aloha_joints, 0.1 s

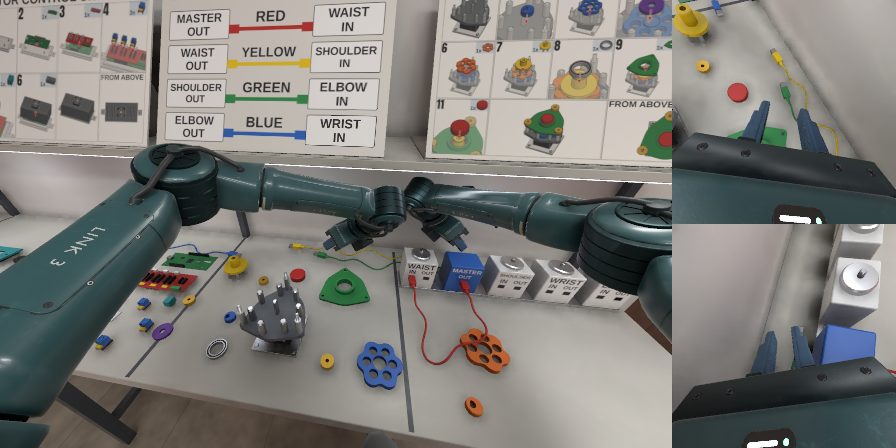R joints 97 12 -111 57 -114 95 110, 637 -226 82, 24 -64 -73, -92 -40 5, 22. L joints 103 8 -109 82 -111 97 123, 564 87 104, 46 50 -73, 76 -65 3, 40. Torso joints 267. Base. Camera 118 14 437, 84 13 -53, 16 -99 0
[1.803, 0.133, -1.898, 1.438, -1.945, 1.698, 2.147, 0.36, 1.689, 0.209, -1.933, 0.997, -1.981, 1.665, 1.923, 0.20, 0.267, 0.000, 0.000, 0.000]

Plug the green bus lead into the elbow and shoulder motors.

[1.769, 0.108, -1.900, 1.296, -1.919, 1.715, 2.145, 0.36, 1.650, 0.186, -1.872, 0.869, -1.905, 1.665, 1.919, 0.20, 0.267, 0.000, 0.000, 0.000]
